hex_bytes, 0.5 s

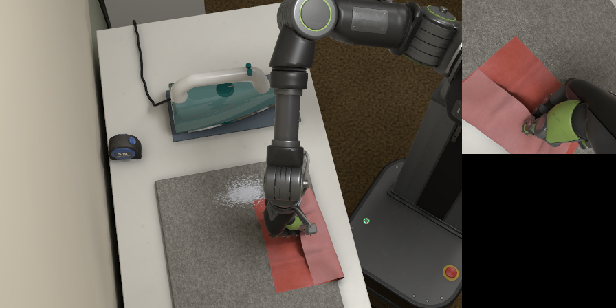R 107 1408 537, 64 75 15, -73 66 -17, 0, tips 24 42 113, 24 57 111, 6 50 70, -12 46 64, -26 44 58. Camera 1459, -2 89 45, 100 3 0

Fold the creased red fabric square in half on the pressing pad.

7FD85A7E58277F7805FFF800800800800800800800800800800800800800800800
